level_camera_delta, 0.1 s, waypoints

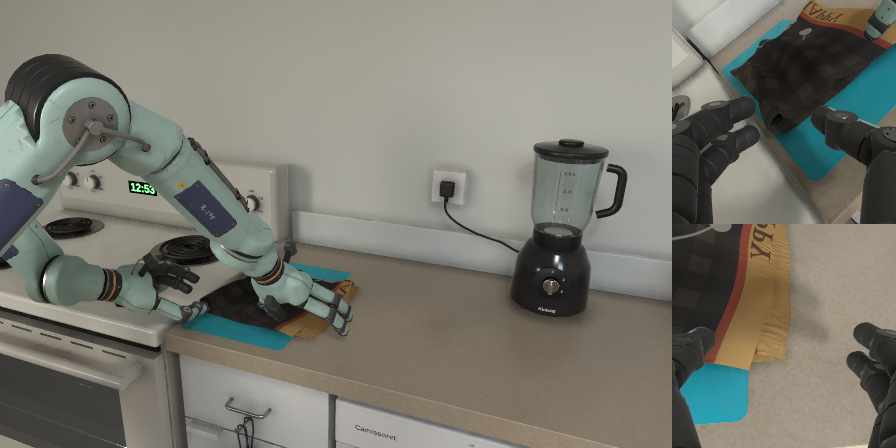R -46 521 954, 37 78 50, 89 -13 -44, 129, tips 0 -77 177, 15 75 178, -15 75 178. L -296 506 1018, 64 42 65, 53 38 -76, 50, tips 0 37 177, 15 -35 178, -15 -36 178. Camera 569, 0 32 95, 100 -1 0

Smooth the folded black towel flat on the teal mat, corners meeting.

R501511499500498500501t500500499i500500500m500501500 L501500500500500501501t500500500i500500500m500500500
